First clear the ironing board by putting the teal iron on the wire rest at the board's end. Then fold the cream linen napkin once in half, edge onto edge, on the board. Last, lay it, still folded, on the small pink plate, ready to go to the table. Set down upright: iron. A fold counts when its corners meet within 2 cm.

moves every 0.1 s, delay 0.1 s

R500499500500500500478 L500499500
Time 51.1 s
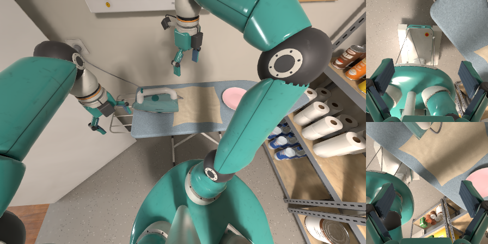C560 R501576355500600500564500577096e543532298 L437596307500600500564500577096e444540235

R499499500500502500500 L496499495
R497500500501505500500 L490499487
R494501499502510501500 L483498478
R491502499502515502500 L476498470
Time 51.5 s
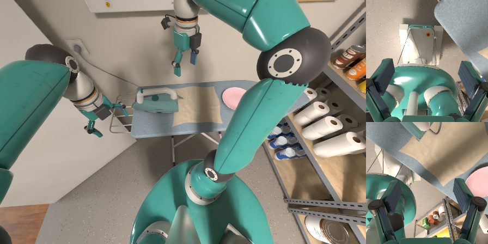C560 R499577355500600501568500573074e542532298 L434596303500600500564500577096e443539233

R488504500503520502500 L476499470
R485505501504524502500 L482499477
R484506502504527502500 L490498487
R483506502504528502500
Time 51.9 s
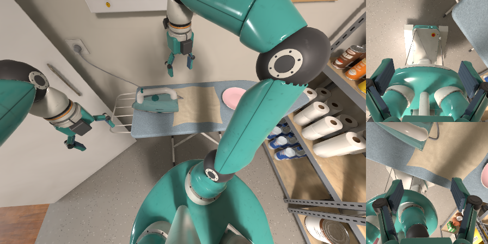C560 R494579356498600506588499547074e542532299 L425596292500600500564500577096e438536222

R483506501504528502500 L500499499
R483506501504528503500 L500499500
R483506501504529503500
R483506501504529502500
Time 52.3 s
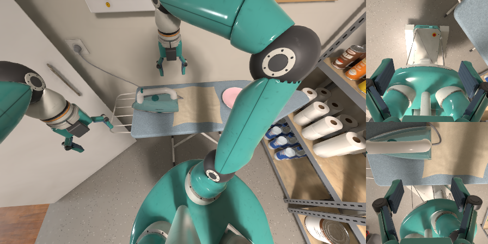C560 R485583356500599514600501499074e538533300 L424596291500600500564500577096e438535221

R483506501504528502500
R483506501504528503500
R484506501505529503500
R483505500504529503500
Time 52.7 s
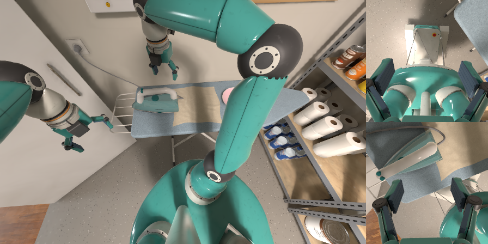C560 R478585357503598519592504461074e534533302 L424596291500600500564500577096e438535221

R483505500504528503500
R483506501504528502500
R484506501504529502500
R484506501504529502500
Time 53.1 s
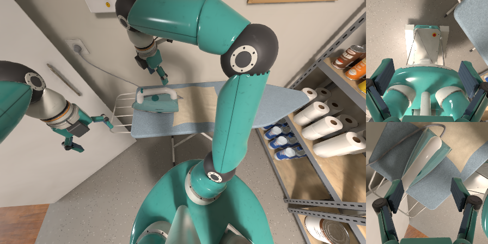C560 R470589357509597522567510426074e527534305 L424596291500600500564500577096e438535221

R483509502504528502500
R481512503505527503500
R481515504504524503500
R483516505503520502500
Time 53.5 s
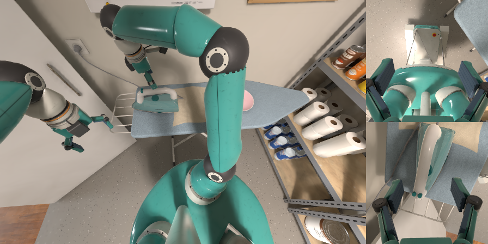C560 R462594358516596523530518406074e517536309 L424596291500600500564500577096e438535221

R487514505502515501500
R491510504502510501500
R495505502501505501500
hold
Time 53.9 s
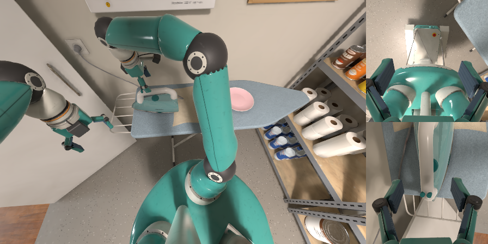C560 R457600361519596522509521403074e508540312 L424596291500600500564500577096e438535221

R500499499500500500500
hold
hold
hold
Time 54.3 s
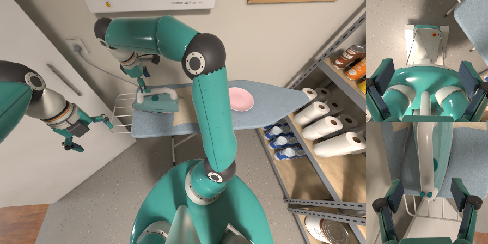C560 R456600360519596522509521403074e508540312 L424596291500600500564500577096e438535221

hold
R501497500 L501498499
hold
hold
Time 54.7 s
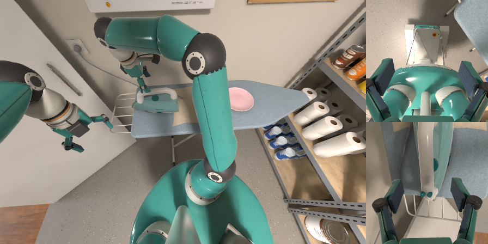C560 R457599361519596522509521403074e508540312 L424596291500600500564500577096e438535221

R501500500500500500492
R502509501 L500498500
R504519504
R505527506
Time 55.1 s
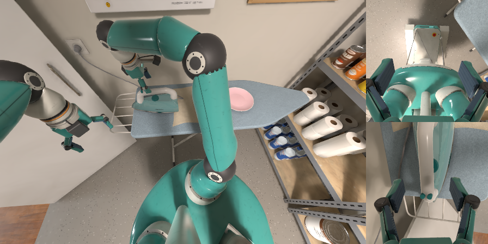C560 R457604361519596522509521403066e509541313 L424596291500600500564500577096e438535221

R506532507500501500496
R505529506
R505522505
R504516504
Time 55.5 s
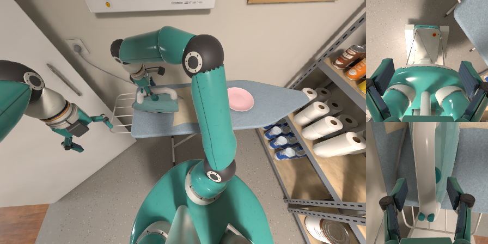C560 R459616364519596522508520402062e508542316 L424596291500600500564500577096e438535221

R503513503
R502508501
hold
R501498500
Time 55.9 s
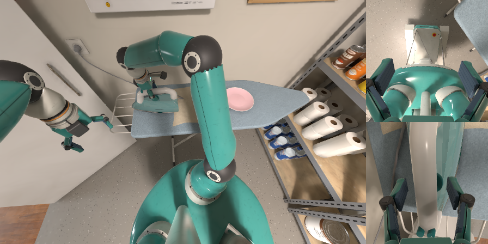C560 R460621365519596522508520402062e508544317 L424596291500600500564500577096e438535221

R501498500500500500460
R500498500500500500460
R500499500500500500460
hold
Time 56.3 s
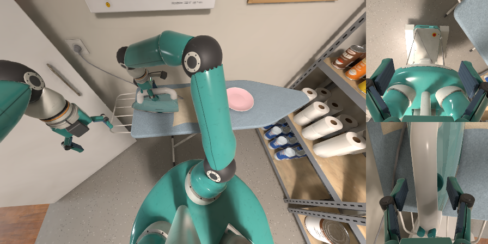C560 R460621365519596522508520402054e508544318 L424596291500600500564500577096e438535221

R501499499500500500460
R501498499500500500460
R500498499500500501472
hold
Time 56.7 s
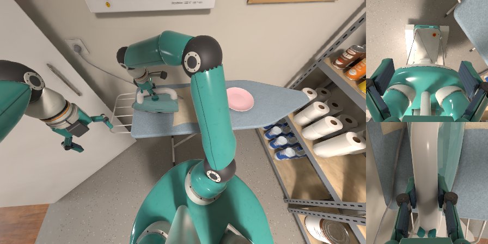C560 R460621365519596522508520402028e508544317 L424596291500600500564500577096e438535221

hold
R500498499500500500500
R500497499
R500492499
R500486499
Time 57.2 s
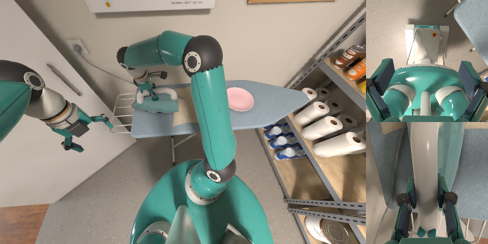C560 R460621365519596522508520402028e508544317 L424596291500600500564500577096e438535221

R501476499
R501470499
R501471498
R500478498
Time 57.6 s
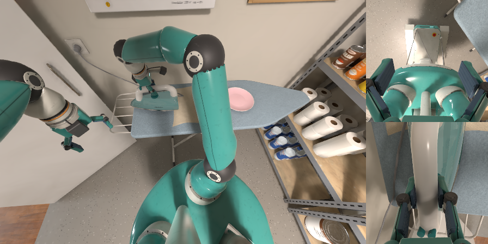C560 R460613365519596521509520402028e509542315 L424596291500600500564500577096e438535221

R500487499
R501493499
hold
hold
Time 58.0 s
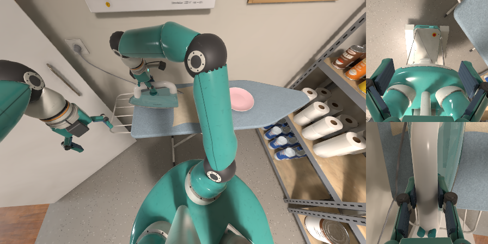C560 R460610365519596522509520402028e510542315 L424596291500600500564500577096e438535221

R496493498500497500500
R491492498500493500500
R486491498501489501500
R482490498501485501500
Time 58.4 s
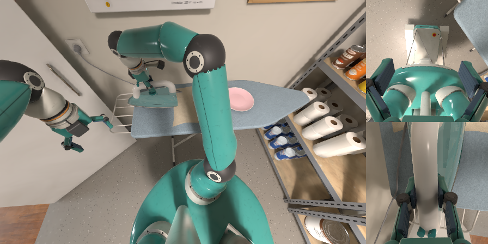C560 R458609365518596523516520403028e508542315 L424596291500600500564500577096e438535221

R480490498500484501500
R480491499500484501500
R480493499501483501500 L501499499
R480494498501483501500
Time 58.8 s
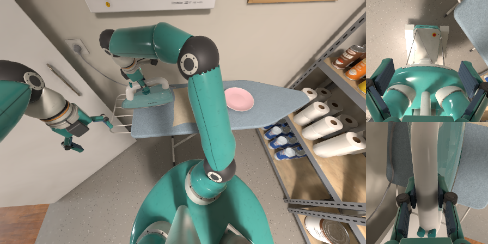C560 R450607365512596526537520409028e505543314 L424596291500600500564500577096e438535221

R480495498500483501500
R479495498500483501500
R479495498500483501500
R480495498500483501500
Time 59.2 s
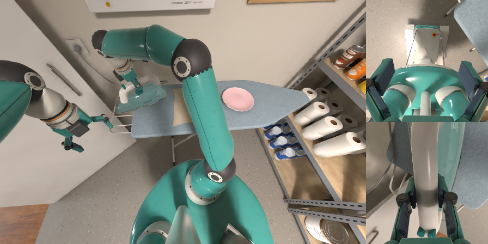C560 R439607365503596529562521424028e500545314 L424596291500600500564500577096e438535221

R480494499500483501500
R480494498500483501500
R480495498500483501500
R480495498500483501500
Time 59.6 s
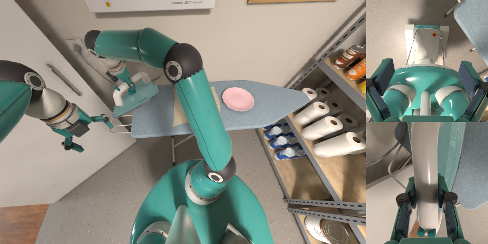C560 R431607365497596529578520440028e497547315 L424596291500600500564500577096e438535221

R480494498500483501500
R480494497500483501500
R481494498500484501500
R481495498500484501500
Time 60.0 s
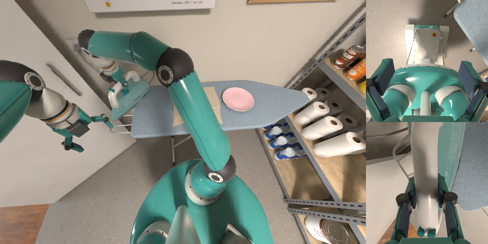C560 R422607365489596527591521463028e492550315 L424596291500600500564500577096e438535221

R481495498500483501500
R481495497500483501500
R481495498500484501500
R481496498500484501500
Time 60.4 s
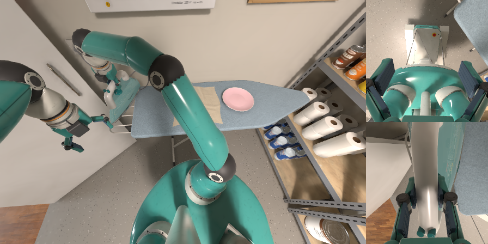C560 R411607365481596523597521491028e485556316 L424596291500600500564500577096e438535221

R483502498500485501500
R486510498500487500500
R492519499499492500500
R497525499
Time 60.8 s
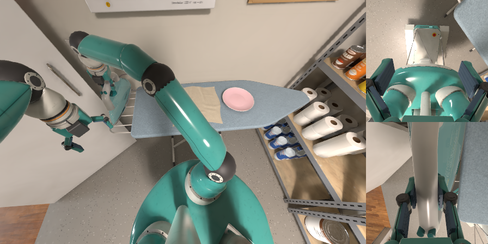C560 R404611365477596519597521511028e480561318 L424596291500600500564500577096e438535221

R501522498
R503515497500500500500
R503509498
R503506498
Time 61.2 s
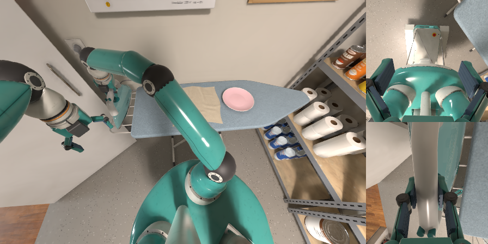C560 R403623365476595519597522514028e480562319 L424596291500600500564500577096e439535220

R502501498
hold
hold
hold
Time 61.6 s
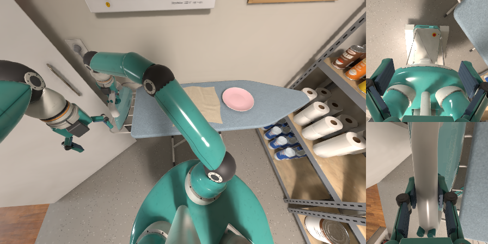C560 R403626365476595518597522513028e480562320 L424596291500600500564500577096e438535221

hold
R501495499500500501500
hold
hold
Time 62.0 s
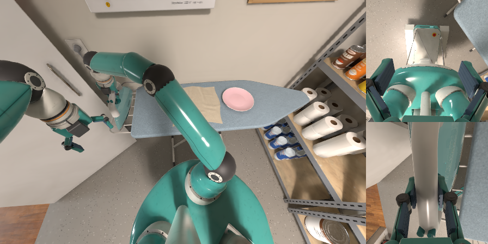C560 R403626365476595518597522513028e481562320 L424596291500600500564500577096e438535221

hold
hold
R501498499500500500534
hold
hold
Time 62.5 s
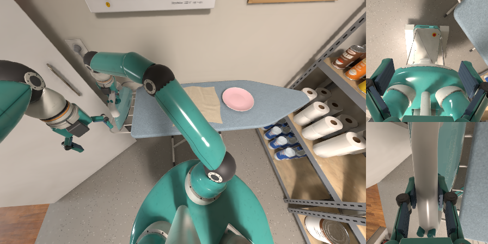C560 R403626365476595518597522513030e480562320 L424596291500600500564500577096e438535221

hold
hold
hold
hold
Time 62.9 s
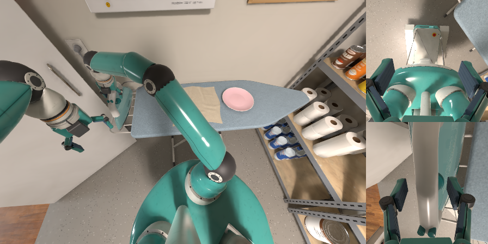C560 R403625365476595518597522513062e480562320 L424596291500600500564500577096e438535221

hold
R501495499500500499500
R503488497
R506478494
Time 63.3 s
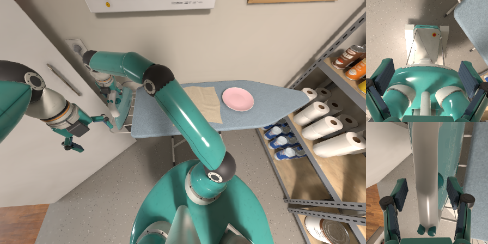C560 R404624365477596518597521513062e480562320 L424596291500600500564500577096e438535221

R509467493
R514463493500499499500
R523467493500496499500
R534477494500492498518
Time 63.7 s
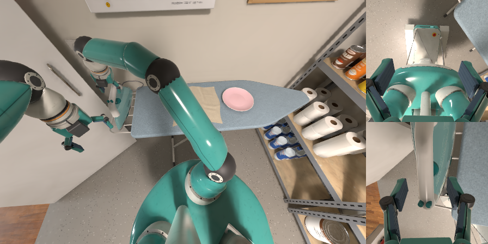C560 R409611362477596518597520515062e484557318 L424596291500600500564500577096e438535221

R544489496500489497500
R547500497500484496500
R544506498500480495500
R540509497500477495500
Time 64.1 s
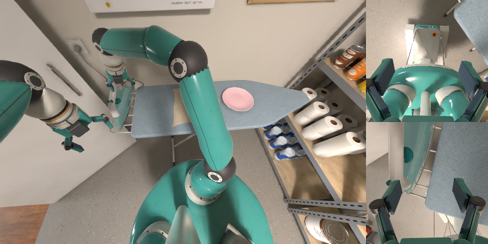C560 R430609360478597513591515539080e504544316 L424596291500600500564500577096e438535221

R538510497500475494500
R538510498500474494500
R538511498500474494500
R538511498501474494500
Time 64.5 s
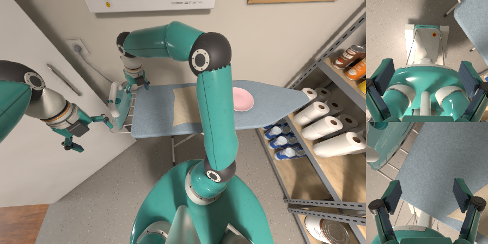C560 R444613359482598506573509568080e512541316 L424596291500600500564500577096e438535221

R537511497501474493500
R537511497500475493500
R537511498500475494500
R538512498500475494500
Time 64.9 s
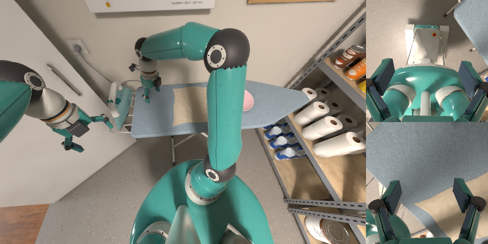C560 R463620358490600501537503593080e522539315 L424596291500600500564500577096e438535221

R538516498501478494500
R537520498501482496500
R535522498500485497500
R533524498500488497500
